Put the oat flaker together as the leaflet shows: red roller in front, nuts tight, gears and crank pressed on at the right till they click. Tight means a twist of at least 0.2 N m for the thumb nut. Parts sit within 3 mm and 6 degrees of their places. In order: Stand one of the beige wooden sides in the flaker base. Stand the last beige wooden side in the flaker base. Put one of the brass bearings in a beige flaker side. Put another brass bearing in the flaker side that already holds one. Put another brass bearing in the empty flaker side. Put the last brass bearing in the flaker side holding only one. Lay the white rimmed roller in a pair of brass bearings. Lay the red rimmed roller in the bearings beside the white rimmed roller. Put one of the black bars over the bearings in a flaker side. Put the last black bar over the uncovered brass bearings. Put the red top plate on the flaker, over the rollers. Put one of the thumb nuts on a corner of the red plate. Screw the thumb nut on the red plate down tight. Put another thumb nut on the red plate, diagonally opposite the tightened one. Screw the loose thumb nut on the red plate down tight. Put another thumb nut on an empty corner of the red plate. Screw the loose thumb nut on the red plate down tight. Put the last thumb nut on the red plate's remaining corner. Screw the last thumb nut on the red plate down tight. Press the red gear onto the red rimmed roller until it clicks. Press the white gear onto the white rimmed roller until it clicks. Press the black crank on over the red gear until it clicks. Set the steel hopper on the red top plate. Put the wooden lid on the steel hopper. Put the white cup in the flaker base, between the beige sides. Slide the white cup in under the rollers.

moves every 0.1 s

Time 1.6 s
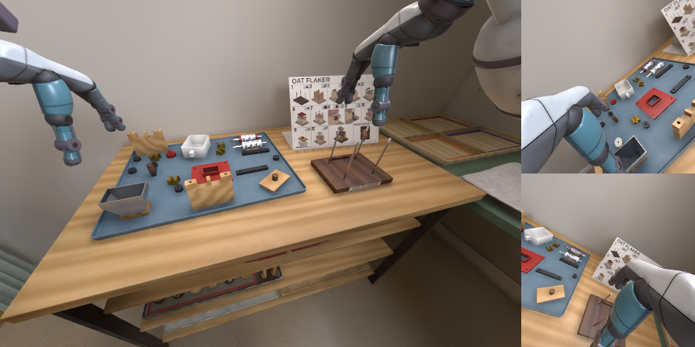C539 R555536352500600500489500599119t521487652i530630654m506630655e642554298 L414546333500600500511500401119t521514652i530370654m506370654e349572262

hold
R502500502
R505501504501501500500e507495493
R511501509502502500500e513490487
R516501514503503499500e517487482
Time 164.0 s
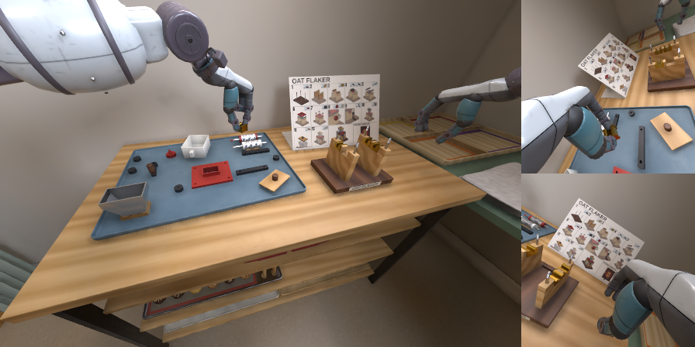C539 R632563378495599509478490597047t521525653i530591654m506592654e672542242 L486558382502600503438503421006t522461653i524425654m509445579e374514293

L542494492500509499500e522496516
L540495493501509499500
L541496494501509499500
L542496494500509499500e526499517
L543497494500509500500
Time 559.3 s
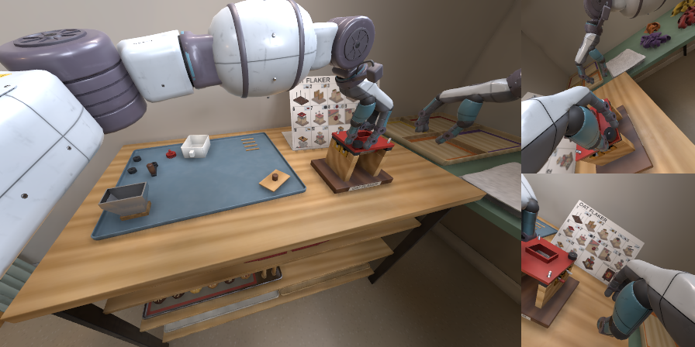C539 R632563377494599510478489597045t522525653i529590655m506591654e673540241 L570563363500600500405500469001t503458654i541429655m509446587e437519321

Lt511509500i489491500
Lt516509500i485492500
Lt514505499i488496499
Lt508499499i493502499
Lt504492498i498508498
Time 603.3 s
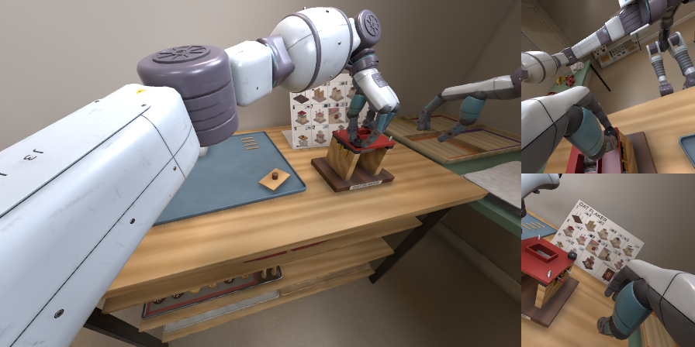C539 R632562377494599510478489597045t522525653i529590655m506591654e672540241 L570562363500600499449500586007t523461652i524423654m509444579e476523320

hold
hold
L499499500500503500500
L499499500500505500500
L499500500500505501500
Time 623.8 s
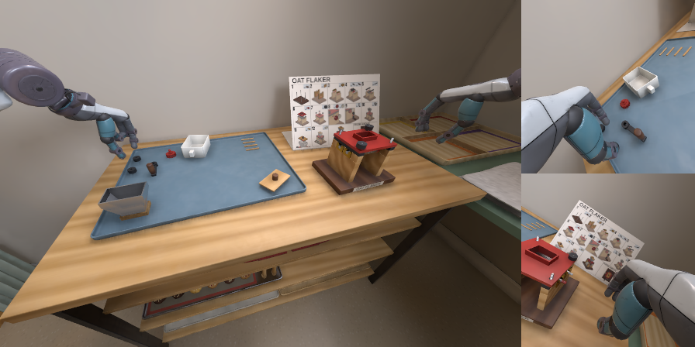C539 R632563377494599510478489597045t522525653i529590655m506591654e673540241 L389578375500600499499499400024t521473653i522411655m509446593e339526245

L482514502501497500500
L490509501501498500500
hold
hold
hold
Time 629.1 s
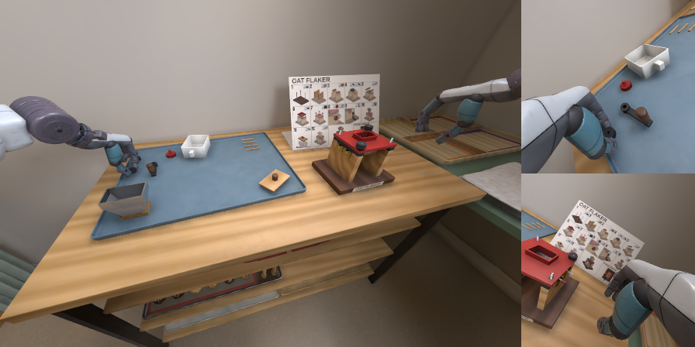C539 R632563377494599510478489597045t522525653i529590655m506591654e673540241 L383598376500600500502500400010t522464653i523421655m509446593e338532244

Lt500493498i501507498m500501496
Lt500491498i501509497
Lt501492498m500500496
Lt501491498m500500496
Lm500500496
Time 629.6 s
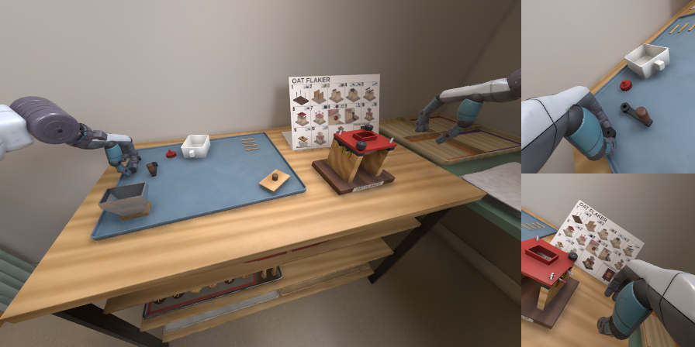C539 R632563377494599510478489597045t522525653i529590655m506591654e673540241 L383598376500600500502500400009t521463653i524423654m509446588e338532244

Li501508498m500500496
L500499500
L500497500m500500496
L500495501
L499493501m500500496
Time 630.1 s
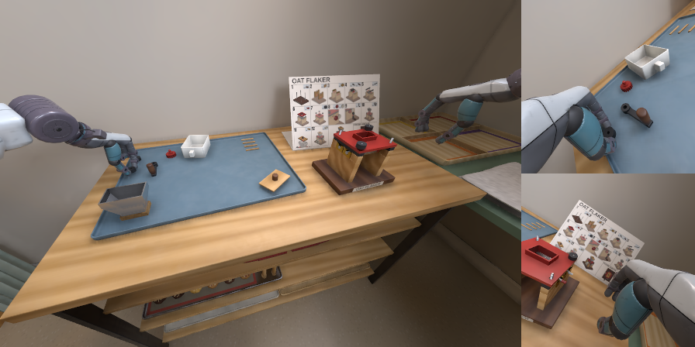C539 R632563377494599510478489597045t522525653i529590655m506591654e673540241 L383597376500600500502500400009t521463653i523422654m509446582e338532244

L500492501
L500492500m500499498
L500493500
L500494499
L500495499
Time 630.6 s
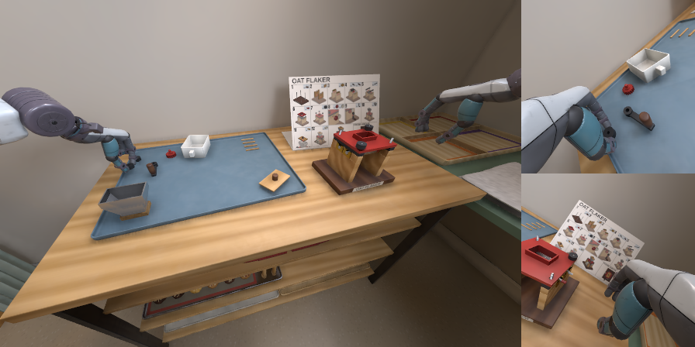C539 R632563377494599510478489597045t522525653i529590655m506591654e673540241 L383594376500600500502500400009t521463653i523422654m509445579e338531244

hold
L500499500
hold
hold
L502493500500501500500
L504485500
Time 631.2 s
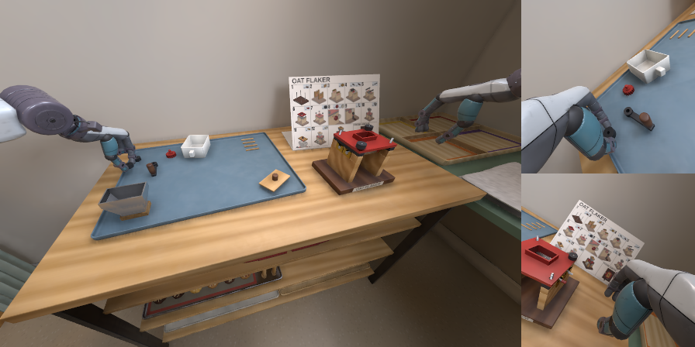C539 R632563377494599510478489597045t522525653i529590655m506591654e673540241 L383592376500600500502500400009t521463653i523422654m509445579e338531244

L508475499500502500500e502490502
L511468499499502500500
L514464499500503500500
L517468498500504500500
L523473498500505500500
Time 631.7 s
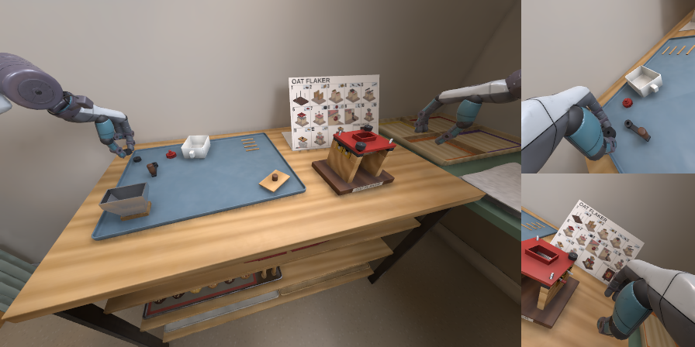C539 R632564377494599510478489597045t522525653i529590655m506591654e673541241 L389577376500600500497500400009t521463653i523422654m509445579e339527245

L529477499499506500500e506487510
L534481499499506500500
L539482498500505500500
L543485497500505500500e509489515
L545486497500506500500
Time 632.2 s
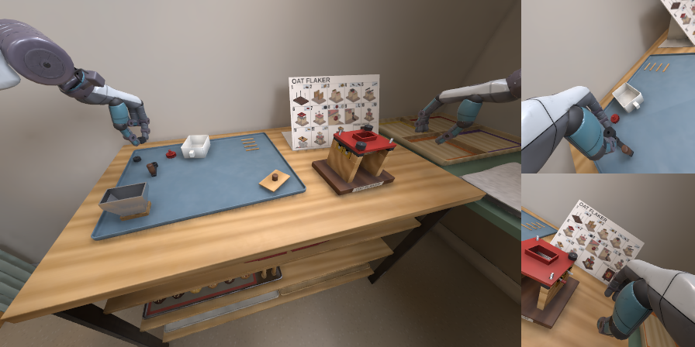C539 R632563377494599510478489597045t522525653i529590655m506591654e673540241 L408566374500600500487500401009t521463653i523422654m509445579e342520252

L548487497499506500500
L550487497500506500500e514486521
L553488498500506500500
L555487499500506499500
L555489500500505499500e520486527
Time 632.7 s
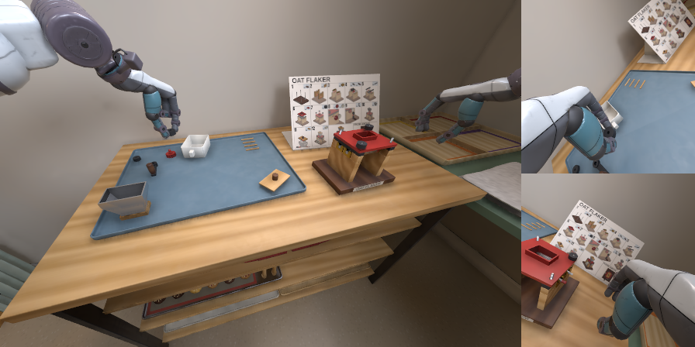C539 R632563377494599510478489597045t522525653i529590655m506591654e673540241 L435559373499600500476500403009t521463653i523422654m509445579e350514264

L554492499500505499500
L554494498500506500500e523486526
L554496497500506500500
L556494499500506499500e527487527
L557493499500506499500
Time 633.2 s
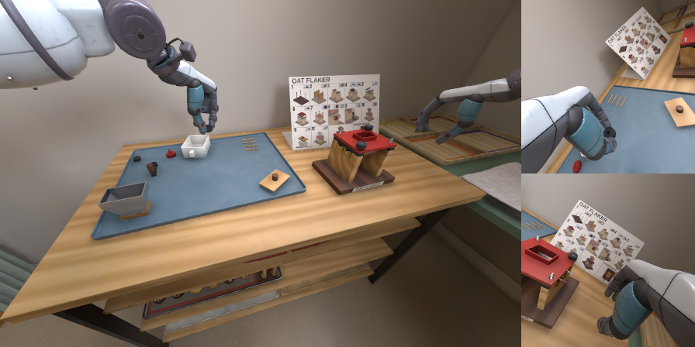C539 R632563377494599510478489597045t522525653i529590655m506591654e673540241 L464556373500600500467500406009t521463653i523422654m509445579e363507278

L556494499500505500500t502491498m500499499e532488528
L554496499500505500500
L552497499500506499500e531491524
L550499498501507499500
L548499497501507500500
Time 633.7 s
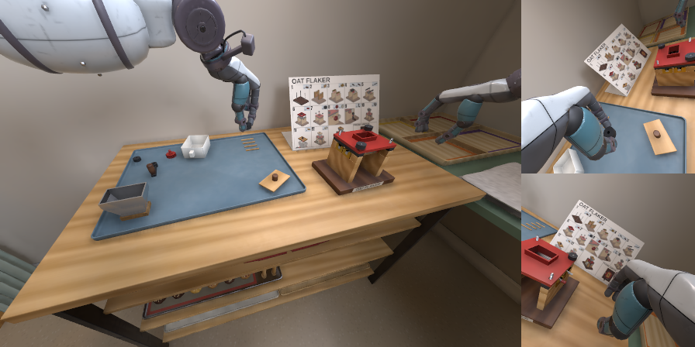C539 R632564377494599510478489597045t522525653i529590655m506591654e673540241 L492554372500600500457500410009t522463653i523422654m509444578e380502292

L547501497500506500500e531496520
L549500498500506499500
L551500497500507499500e534495519
L550498496500507499500
L547498495501507500500
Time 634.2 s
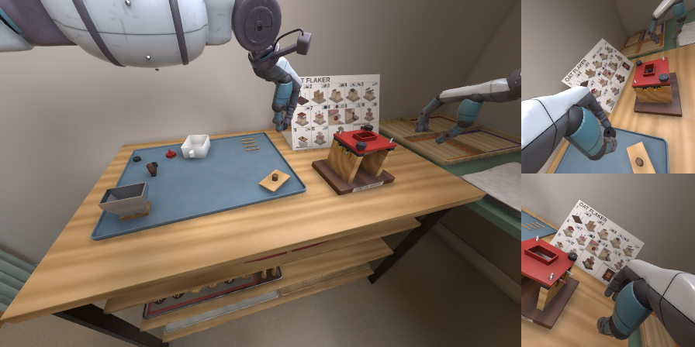C539 R632564377494599510478489597045t522525653i529590655m506591654e673540241 L518554371500600499446499416009t522463653i523422654m509444578e398499303

L546499497501506500500e535499516
L547498499500506499500
L548499499500507499500e538499514
L549499499500507500500
L550499497501506500500
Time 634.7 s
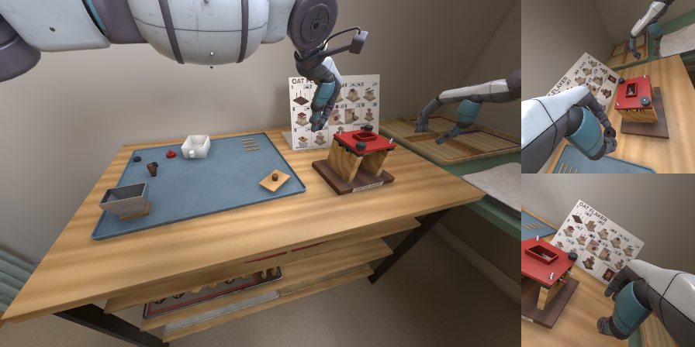C539 R632564377494599510478489597045t522525653i529590655m506591654e673540241 L543553370499600499436499423009t522463653i523422654m509444578e418499311

L550502496501506499500e541503511
L549503498501507499500
L549502500500507499500e543505509
L549502501500505499500
L549501501501504499500
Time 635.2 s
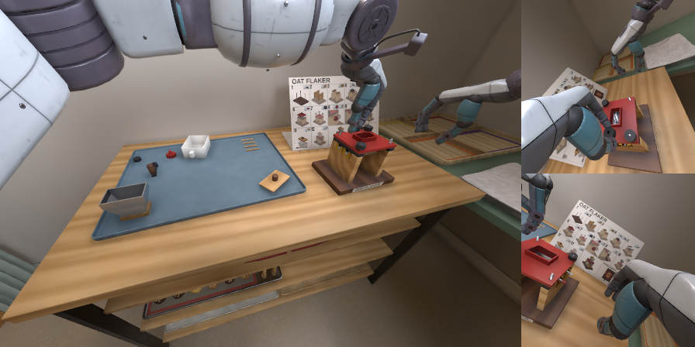C539 R632564377494599510478489597045t522525653i529590655m506591654e673540241 L570554369500600499428499431009t522463653i523422654m509444578e441502316

L549503500501503500500e546506503
L548503500501503500500
L542506501
L534509502501502499500e533507499
L525509503
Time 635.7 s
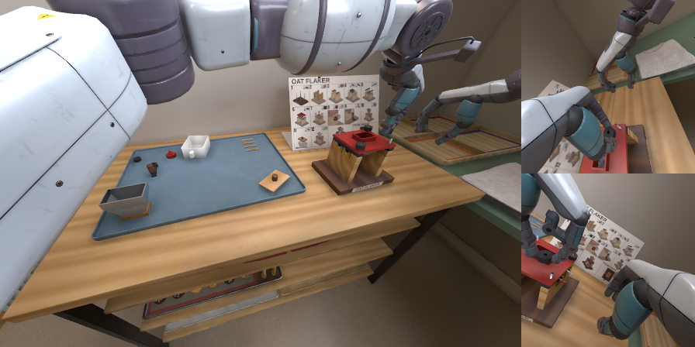C539 R632564377494599510478489597045t522525653i529590655m506591654e672540241 L593556370499600499424499435009t522463653i523422654m509444578e464506317

L516506502501501499500
L508502501
hold
hold
hold
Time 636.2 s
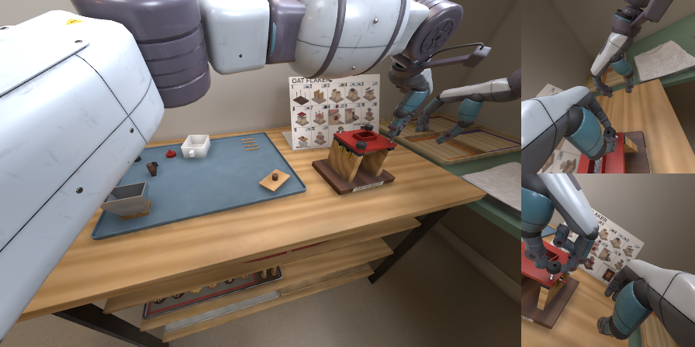C539 R632563377494599510478489597045t522525653i529590655m506591654e673540241 L598558370500600500424500435009t522463653i523422654m509444578e468507317

hold
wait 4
L501501500
L501502499
L502503498
L502503498
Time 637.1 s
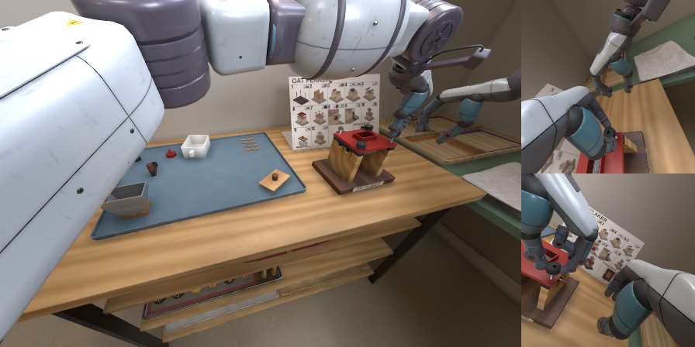C539 R632563377494599510478489597045t522525653i529590655m506591654e673540241 L598558370500600500424500435009t522463653i523422654m509444578e468507317

hold
L501502499
hold
hold
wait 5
L499500500
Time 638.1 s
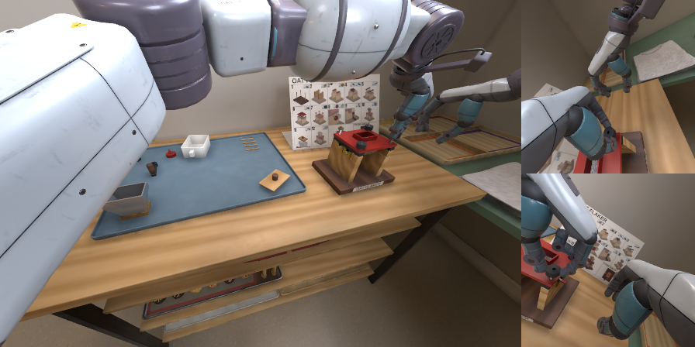C539 R632563377494599510478489597045t522525653i529590655m506591654e673540241 L598559370500600500424500435009t522463653i523422654m509444578e469507317

L499500501
L499501501t500492498
hold
hold
hold
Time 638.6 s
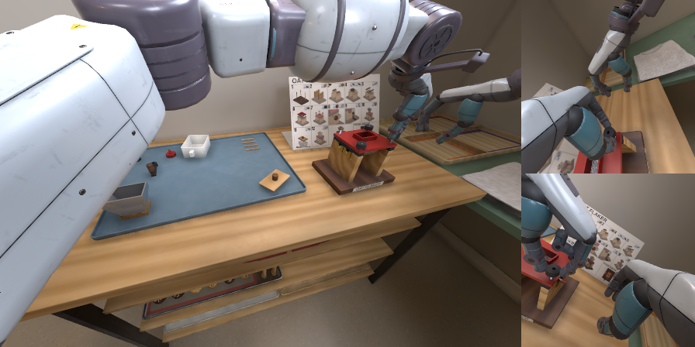C539 R632563377494599510478489597045t522525653i529590655m506591654e673540241 L598559370500600500424500435009t521463653i523422654m509444578e468508317

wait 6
L500501500
hold
L499502500
hold
L500502500
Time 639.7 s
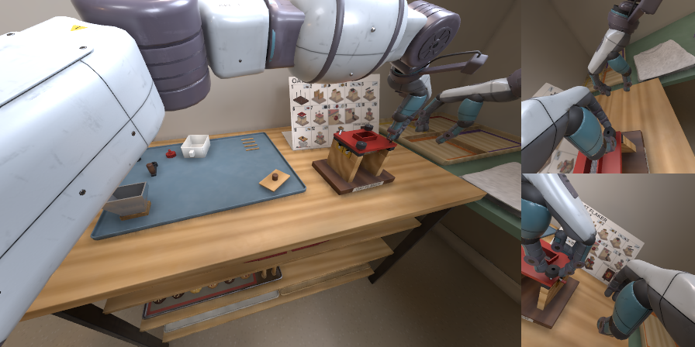C539 R632563377494599510478489597045t522525653i529590655m506591654e673540241 L598560370500600500424500435007t521461652i524424654m509444578e468508317

hold
L501502500
hold
L500502500
hold
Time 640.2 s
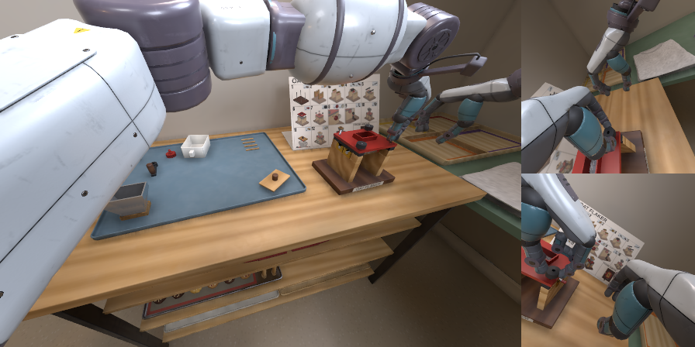C539 R632563377494599510478489597045t522525653i529590655m506591654e673540241 L598561370500600500424500435007t521461652i524424654m509444578e468508318

L499501500
L500501500
L500502500
L500502500
L499502500
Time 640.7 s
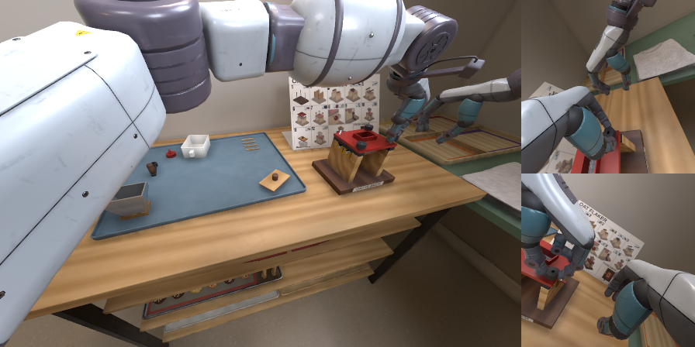C539 R632563377494599510478489597045t522525653i529590655m506591654e673540241 L598562370500600500424500435007t521461652i524424654m509444578e468509318

L499502500
L499502500
hold
L500499500i501508498
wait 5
Li501506498m500500501
Lt500502500i500498500m500500502
Lt499505500i500495500m500500503
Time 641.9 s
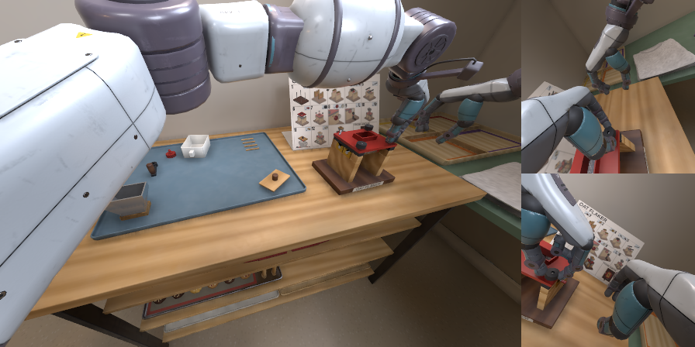C539 R632563377494599510478489597045t522525653i529590655m506591654e673540241 L598562370500600500424500435007t521461652i524423654m509444579e468509318

Lt500504500m500500503
Lm500500503
Lm500500503
hold
Lt500498500i500503500m500500502
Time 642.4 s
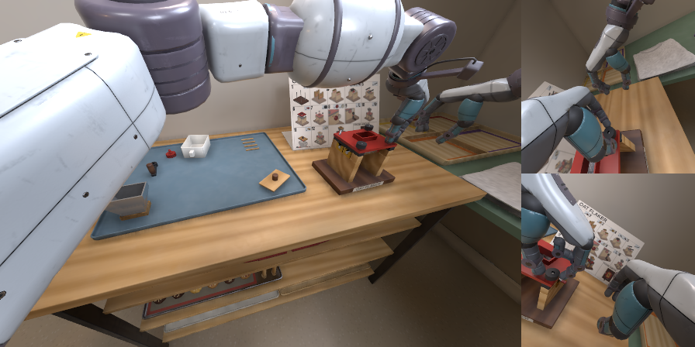C539 R632563377494599510478489597045t522525653i529590655m506591654e673540241 L598562370500600500424500435014t521465652i524419654m509444584e468509318

Lt501493499i501508499
Lt501489498i501511498
Lt499489498i501512498m500500501
Li502511498
Lt497490498i503511497m500500501
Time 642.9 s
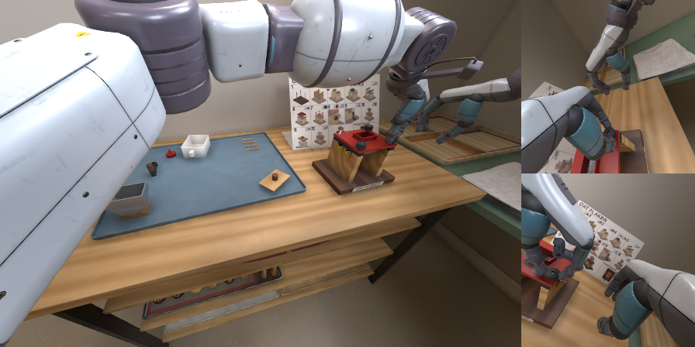C539 R632563377494599510478489597045t522525653i529590655m506591654e673540241 L598562370500600500424500435009t520462653i524422655m509444585e468509318

Lt497489498i505511497
Lt496488498i505512497
Lt496487498i505513497m500500501
Lt496486498i504513497
Lt498486498i504514497
